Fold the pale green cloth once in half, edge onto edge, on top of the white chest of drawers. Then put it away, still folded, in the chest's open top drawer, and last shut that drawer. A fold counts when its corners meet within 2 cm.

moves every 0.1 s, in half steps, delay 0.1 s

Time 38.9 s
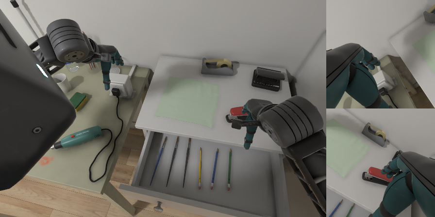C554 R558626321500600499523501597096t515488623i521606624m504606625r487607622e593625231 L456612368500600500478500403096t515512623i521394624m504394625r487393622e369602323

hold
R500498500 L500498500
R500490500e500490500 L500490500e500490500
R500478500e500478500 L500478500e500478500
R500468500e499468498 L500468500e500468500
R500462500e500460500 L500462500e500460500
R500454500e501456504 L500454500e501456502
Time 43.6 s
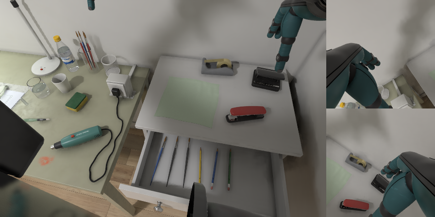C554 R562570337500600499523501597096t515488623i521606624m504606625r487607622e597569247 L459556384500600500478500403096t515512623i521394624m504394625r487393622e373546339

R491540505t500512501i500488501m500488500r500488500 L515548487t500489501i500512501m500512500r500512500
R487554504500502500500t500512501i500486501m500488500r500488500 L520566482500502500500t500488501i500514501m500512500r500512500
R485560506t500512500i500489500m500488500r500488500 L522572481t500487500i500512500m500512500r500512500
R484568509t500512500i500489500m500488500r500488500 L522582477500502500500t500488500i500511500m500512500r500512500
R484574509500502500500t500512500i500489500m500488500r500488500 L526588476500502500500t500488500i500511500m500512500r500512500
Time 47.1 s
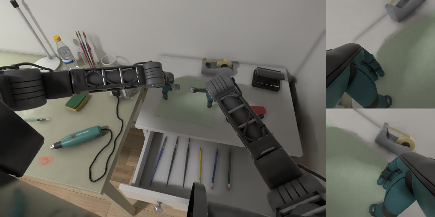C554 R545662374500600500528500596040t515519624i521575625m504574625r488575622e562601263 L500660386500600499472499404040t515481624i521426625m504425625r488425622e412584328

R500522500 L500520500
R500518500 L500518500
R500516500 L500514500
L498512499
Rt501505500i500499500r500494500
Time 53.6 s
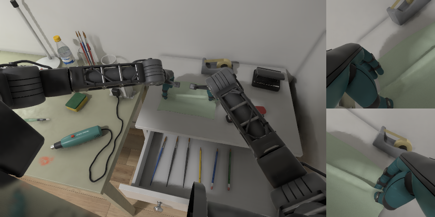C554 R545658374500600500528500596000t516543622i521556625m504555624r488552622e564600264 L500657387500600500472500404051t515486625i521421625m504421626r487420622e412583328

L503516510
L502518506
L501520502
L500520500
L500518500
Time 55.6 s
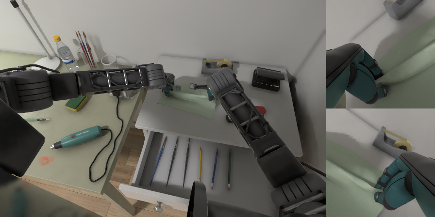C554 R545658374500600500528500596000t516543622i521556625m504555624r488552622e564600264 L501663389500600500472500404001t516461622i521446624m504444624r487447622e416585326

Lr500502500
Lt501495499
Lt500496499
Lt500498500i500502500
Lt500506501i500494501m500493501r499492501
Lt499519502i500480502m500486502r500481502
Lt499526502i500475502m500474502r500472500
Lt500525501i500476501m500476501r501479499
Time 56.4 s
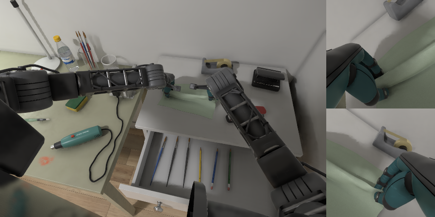C554 R545658374500600500528500596000t516543622i521556625m504555624r488552622e563600264 L501663389501600500472500404028t515476624i521433625m504432625r487430623e416585326

Lt500519500i500478500m501479500
Lt501512499i500483499m501486500r500495499
Lt501508499i500488499m500491500
hold
Lt500492500i500503500m499500500r500502500
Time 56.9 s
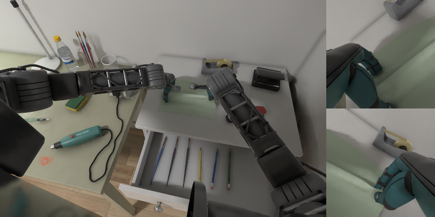C554 R545658374500600500528500596000t516543622i521556625m504555624r488552622e564600264 L501663389500600500472500404069t515495623i521409625m505412624r487417621e416585326

Lt500483500i500510501m500504501
Lt501478500i500513501m500506501
Lt501484500i500509501m500505501r500500501
Lt500502502i500498501m500496501r500493501
Lt500524502i500486501m500484501r500485501
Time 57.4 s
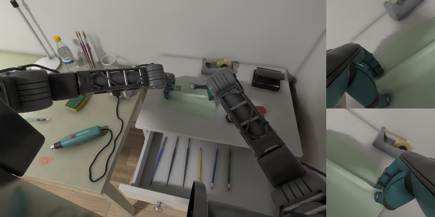C554 R545658374500600500528500596000t516543622i521556625m504555624r488552622e564600264 L501663389501600501472501404043t515476624i521418626m504417625r487418622e416585326

Lt500533500i500477499m500479500r500477500
Lt501531498i500483498m500481499r500482499
Lt501525494i500491498m500487499
Lt500516494m500490499r500497499
Lt500511495i501497499m499494500
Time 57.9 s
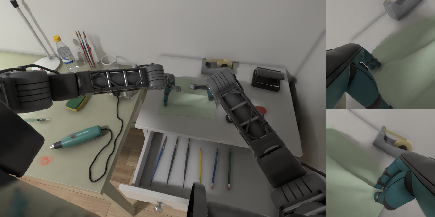C554 R545658374500600500528500596000t516543622i521556625m504555624r488552622e563600264 L501663389500600501472501404096t516517621i521395624m504391624r487394622e416585326

Lt500499501
Lt501493503m499500501
Lm500502501
Lt499495501m500503501
Lt499496501m500504501
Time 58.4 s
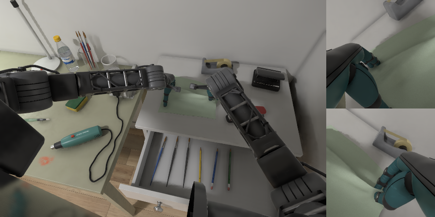C554 R545658374500600500528500596000t516543622i521556625m504555624r488552622e564600264 L501664389500600501471501404096t516515622i522394624m504388624r487393622e416585326

Lm500505502
Lm499506502
Lm499507502
Lt500498501
Lm500507502
Lt500498501m500508502
L496500495t500498500
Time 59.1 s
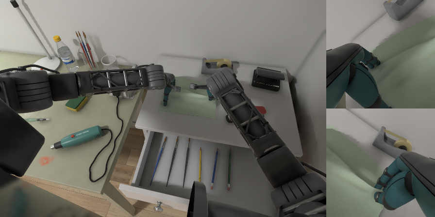C554 R545658374500600500528500596000t516543622i521556625m504555624r488552622e564600264 L501663389500600501471501404096t515512623i522394624m504391625r487393622e416585326

L496486495t500497500i499502500m500508501r500501500
L500478500t500494501i499505501r500505500
L507480510t500495501i500508501m500503499r500506500
L512488513t500491501i500508501m500510499r500512500
L512492511i500506500m500509499r500505500
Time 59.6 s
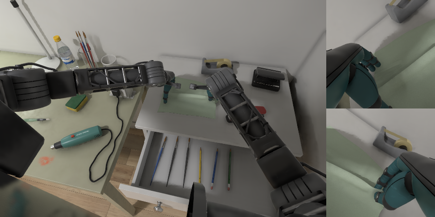C554 R545658374500600500528500596000t516543622i521556625m504555624r488552622e564600264 L501660389500600500472500404092t515506624i521399625m504399626r487398622e416584327

L507496508i500505500m500504500r500505500
Lt500498500i500502500r500503500
Lt500492501i500505501m500502500
Lt500497500i500502500m500502500r500507500
L500500500t500494500i500504500m500503500
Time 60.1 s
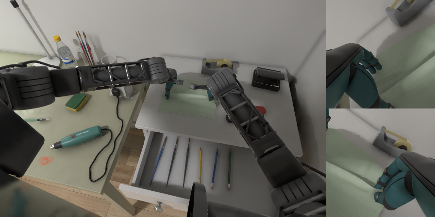C554 R545658374500600500528500596000t516543622i521556625m504555624r488552622e564600264 L503659391500600500472500404075t515498625i521407626m504407625r487407622e418583327

Lt500493499i500509499m500510500r500510500
Lt499491500i500511500m500512500r500512500
Lt500490500i500512500m500512500r500506500
Lt500497500i500502500m500500499r500504500
Lt500492499i500504500m500501500r500503500
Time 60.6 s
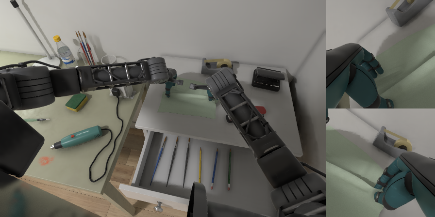C554 R545658374500600500528500596000t516543622i521556625m504555624r488552622e564600264 L503659391500600500472500404048t515485625i521422625m504421625r487421622e418583328

Lt500501500i500501500m500501500r500503500
Lt500496500i500505500m500505500
Lt500501500i500501500
Lt500494500i500503500m500501500
L500504500t500501500i500499500m500501500e501494504
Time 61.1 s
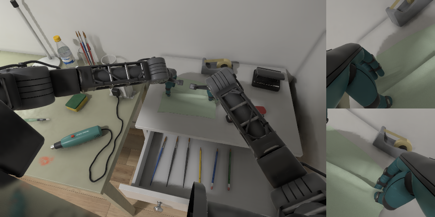C554 R545658374500600500528500596000t516543622i521556625m504555624r488552622e564600264 L503659391500600500472500404042t515482624i521425625m504424625r487424622e418583327

L500510500
L500514500i500499500
L500520500
L500522500
L500518500
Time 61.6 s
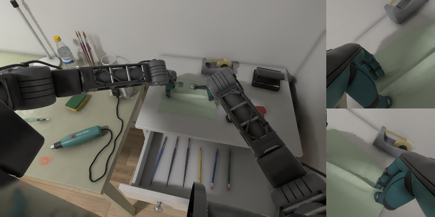C554 R545658374500600500528500596000t516543622i521556625m504555624r488552622e564600264 L503662391500600500472500404043t515482624i521424625m504424625r487424622e420583327

L499512498
Lt500498500i501500500m500500501r500501500
Lt500494500i500504500m500504501r500505500
hold
Li500504500m500505500r500505500
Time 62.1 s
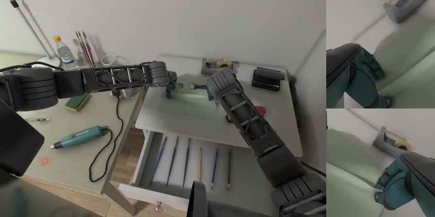C554 R545658374500600500528500596000t516543622i521556625m504555624r488552622e563600264 L504663392500600500472500404039t514481624i521427625m504427625r487427622e420583327

Lt501495500i500504500m500505500r500505500
Lt501495500i500504500m500504500r500505500
Lt501495500i500504500m500504500r500505500
Lt501494499i500504500m500504500r500505500
Lt501493499i500504500m500504500r500505500
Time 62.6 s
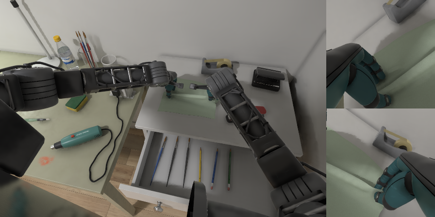C554 R545658374500600500528500596000t516543622i521556625m504555624r488552622e564600264 L504663391500600500471500404029t514478625i521433625m504435625r487435622e421583327

Lt501493500i500504501m500504501r500505500
Li500504500m500504500r500505500
Lt500496500i500505500m500504500r500505500
Lt500495500i500506500m500505500r500505500
Lt500495500r500505500
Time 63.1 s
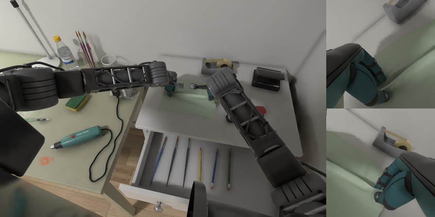C554 R545658374500600500528500596000t516543622i521556625m504555624r488552622e564600264 L504663392501600500472500404016t515471624i521439625m504441625r487442622e421583327

Lt500494500i500505500m500504500r500505500
Lt500493500i500506500m500505500r500506500
Lt500492499i500506499m500505500r500506500
Lt501491499i500507499m500505500r500505500
Lt501490499i500507499m500505500
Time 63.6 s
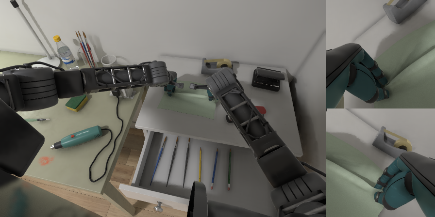C554 R545658374500600500528500596000t516543622i521556625m504555624r488552622e564600264 L504663391501600500471500404005t514468625i521446626m504448625r487451622e421583327

Lm500505500
Lt501490499i500505499m500504500
Lt502489497i500505498m500502499
Lt502483495i499508497m501504498
Lt503477492i499511495m501505497
hold
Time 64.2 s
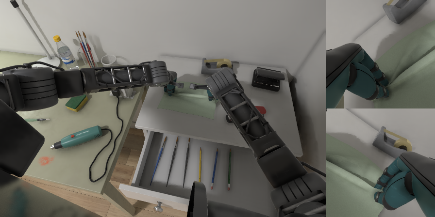C554 R545658374500600500528500596000t516543622i521556625m504555624r488552622e564600264 L504663392500600500472500404000t514465626i522449626m504451626r487453622e421583327

hold
hold
L495512497i497512496
L495510497
L495506497
L495502497m500506497
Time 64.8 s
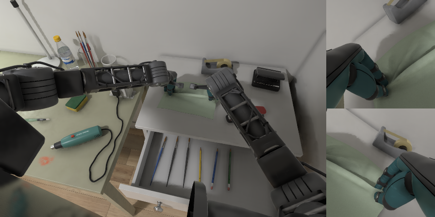C554 R545658374500600500528500596000t516543622i521556625m504555624r488552622e564600264 L504663392500600500472500404000t513464625i521449626m504451626r487453622e420583327

L495500497
hold
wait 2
L498500501
L496492499
L495482497
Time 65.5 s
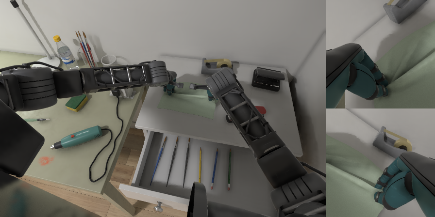C554 R545658374500600500528500596000t516543622i521556625m504555624r488552622e564600264 L503662391500600500472500404000t514463625i520450626m503451626r487453622e420583327

L495476497
L496476499
L496476499
L495478497
L498488499
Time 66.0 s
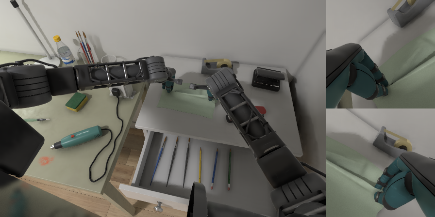C554 R545658374500600500528500596000t516543622i521556625m504555624r488552622e563600264 L502656390500600500472500404000t514463625i520450626m503451626r487453622e415582329

L500496500
hold
hold
hold
R501478498 L498480494
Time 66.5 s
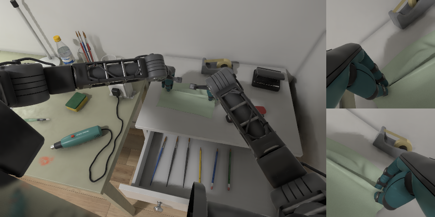C554 R545658374500600500528500596000t516543622i521556625m504555624r488552622e563600264 L502655390500600500472500404000t514463625i520450626m503451626r487453622e415582329

R501458498500498500500 L497460488500498500500
R501450498500496500500 L495452489e477484513
R501450498 L494454487500498500500e479484514
R501450498500498500500 L494454487500498500500
R501450496500498500500 L496452487500496500500
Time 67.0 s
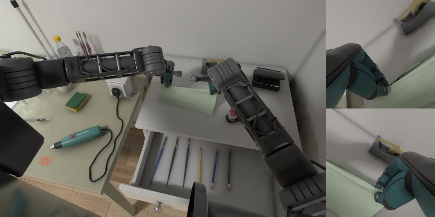C554 R545646373500600500527500596000t516543622i521556625m504555624r488552622e566598263 L501644387500600500473500404000t514463625i520450626m503451626r487453622e410579331

R501448498500496500500 L496452487
R501452498 L497456488
R501470498 L496474493
R502490499
hold
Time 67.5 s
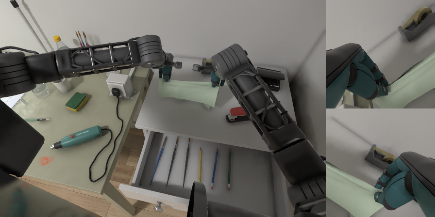C554 R544635372500600500525500597000t516543622i521556625m504555624r488552622e570596264 L500634384500600500475500403000t514463625i520450626m503451626r487453622e406577333

hold
hold
hold
L500500500500498500500
hold
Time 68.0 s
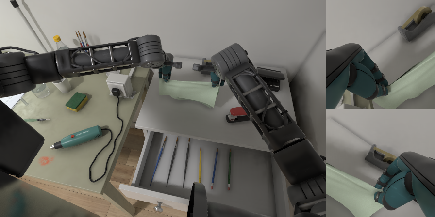C554 R544636373500600500525500597000t516543622i521556625m504555624r488552622e569596264 L500634384500600500475500403000t514463625i520450626m503451626r487453622e406577333

hold
hold
hold
hold
hold
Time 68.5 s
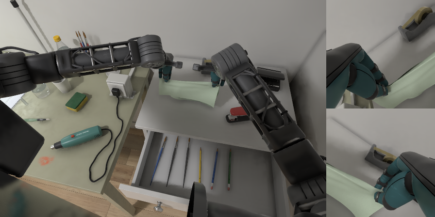C554 R545635373500600500525500597000t516543622i521556625m504555624r488552622e569596264 L500634384500600500476500403000t514463625i520450626m503451626r487453622e406577333

hold
hold
hold
hold
hold
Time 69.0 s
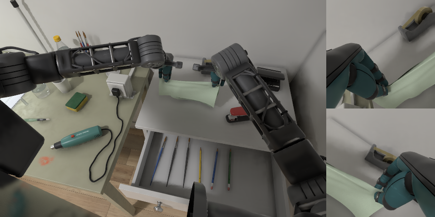C554 R545635373500600500525500597000t516543622i521556625m504555624r488552622e569596264 L500634384500600500476500403000t514463625i520450626m503451626r487453622e406577333

hold
R493500462498500501500 L491500461498500501500
R484500425496498501500 L481500422494500502500e467510495
R482502409494498502500 L477502407494498502500e465510494
R483500415494498500500 L479500414494498502500
R485500421492498500500e525490449 L481498420494498502500
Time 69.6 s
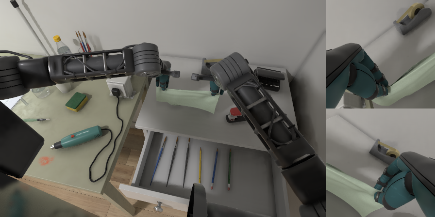C554 R541635358499600497523503597000t516543622i521556625m504555624r488552622e574597251 L497633368500600497476497403000t514463625i520450626m503451626r487453622e399580331

R483502422492498502500e525488451 L481502420492498502500
R484502425494500502500 L482502424492498502500
R485502429494500502500 L482504426493500504500
R487510427490500503500 L483510428493500504500
R487518429488500501500 L484518430490500503500e490514486
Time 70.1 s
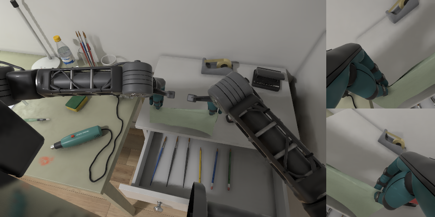C554 R536635337498600492522508597000t516543622i521556625m504555624r488552622e579594238 L492634347498600491478491403000t514463625i520450626m503451626r487453622e395585327

R488528439488500501500 L484528440488500503500e492512488
R491536457488500503500 L490534457487500504500
R496538480488500503500 L496538480488500503500
R502538499490500501500 L500538500490500503500
R503536512490500501500 L501536512490500503500
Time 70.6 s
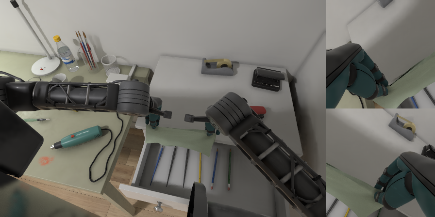C554 R534643325496598482522518596000t516543622i521556625m504555624r488552622e580593233 L489641335496598482478482404000t514463625i520450626m503451626r487453622e394587325

R505536517490500503500 L504534520490500501500
R509532531490500503500 L507532531490500501500
R511528545488500503500 L509528545488500503500
R514524561488500503500 L512524563488500503500
R517522572488500501500 L516522577488500501500e532486516
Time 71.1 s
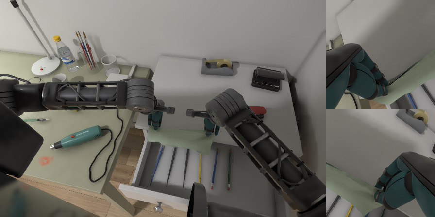C554 R535651331494596473521528594000t516543622i521556625m504555624r488552622e576597241 L490650341493596473479472406000t514463625i520450626m503451626r487453622e397588324

R517522580488500501500 L517522580488500501500e541482517
R519522584488500503500 L519522584490500501500
R521524586490500503500 L519524586492500502500
R521526586494500502500 L520526588492500502500
R517524578494500500500 L518524582494500500500
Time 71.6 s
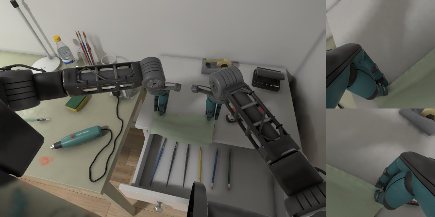C554 R540658354491592462520540590000t516543622i521556625m504555624r488552622e565598266 L496657364491592462480461410000t514463625i520450626m503451626r487453622e413584328

R515522566494500500500 L514522569496500499500
R510516547 L510516549498500501500
R508510527 L506510527
R505506511 L501504512
hold
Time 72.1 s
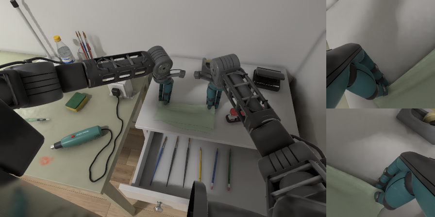C554 R543662367491590458520543588000t516543622i521556625m504555624r488552622e559595277 L499661377490590458480457412000t514463625i520450626m503451626r487453622e424581327

hold
hold
L501500502t503481494
Rt500500499i499499499m500503501r499505500 Lt502489496i500504498m501499499r500494501
Rt499488502i499508500m500511501r499514500 Lt501504499i501490501m500486501r500487501
Rt499480502i500514500m500516501r500518501 Lt501514499i500482500m501481501r499479500
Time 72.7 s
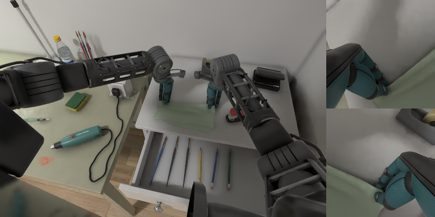C554 R544662367491591459520542588000t516542622i521557625m504556624r487554622e559595278 L499661377491590459480457412000t514462625i521448626m504449626r487450622e424581327

Rt499481503i500514501r501513500 Lt501518500i500481500m501485500r500485499
Rt500489501r501508500 Lt500513500i500487499m500489499r501493499
Lt500505500r501494499
Rm500501500
Lm500499500r500496500
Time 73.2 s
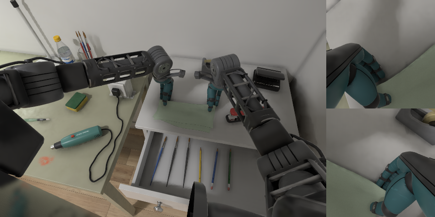C554 R544662367491591459520542588033t515523624i521570625m504571625r488572622e559595278 L499661377491591459480458412034t515478624i521429625m504429625r488430621e424580327

Ri500502500
Ri500503500
hold
R500498500i501503501 L500498500
R500496500 L500496500i500499501
R500496500 L501496502
R500494500 L500494500
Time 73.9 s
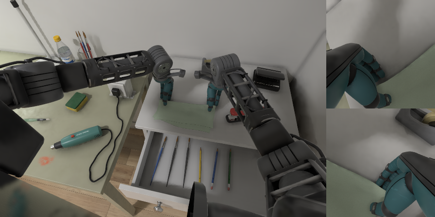C554 R544662367491591459520542588035t515522624i522573626m504571625r488572622e559595277 L499660377491591459480458412035t515478624i521428626m504429625r488428622e424580327

R500492500t500498500m500502500r500501500 L500492500t500501500i500499500m500498500r500499500
R501488502502500499500 L499488502504500499500
R501482504506500498500t500497500i499501499m500503500r500503500 L499482504506500498500t500503500i500498499m500497500r500497500
R501474504508500500500 L499476504506500498500
R502472506506500500500m500501500 L504472505506500498500
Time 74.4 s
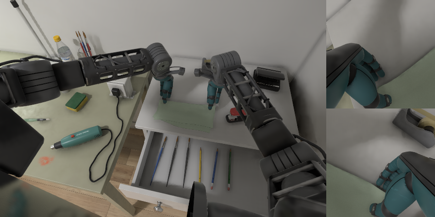C554 R544658368491592462520539590039t515520624i521574625m504574625r488575622e561595276 L499656378492592462480461410039t515480624i521426625m504426625r488425622e421580329

R501482504i500501500 L502480506
R499492502
R500500500
hold
R500500500
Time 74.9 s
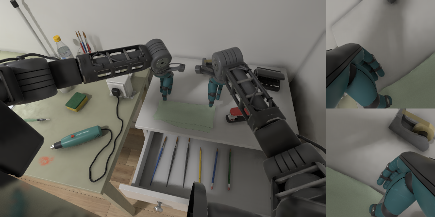C554 R544655369491593463520538590040t515519624i521574625m504574625r488575622e562595276 L499653379492593463479462410040t515481624i521426625m504425625r488425622e420579329

hold
R499494490502500499500 L497494490e485496506
R500482473 L489480476502500499500
R501472460502500499500 L482472466504500499500
R500470458504500499500 L480470462
R502470458e532496461 L482470461502500499500
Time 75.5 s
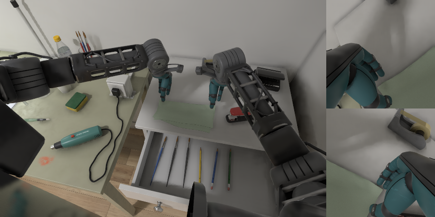C554 R544651363492593465521536591040t515519624i521574625m504574625r488575622e566596268 L496649373492593465479464409040t515481624i521426625m504425625r488425622e410580331

R502470458502500499500 L482470461502500501500
R501476468 L487476470
R499490484 L494488485500500500500
hold
L501500502
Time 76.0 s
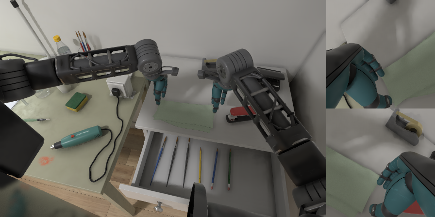C554 R544645355493594467521534592040t515519624i521574625m504574625r488575622e571595263 L493643366492594467479466408040t515481624i521426625m504425625r488425622e404580331

hold
hold
R485522486504500499500
R473542471508500498500
R469548465510500497500
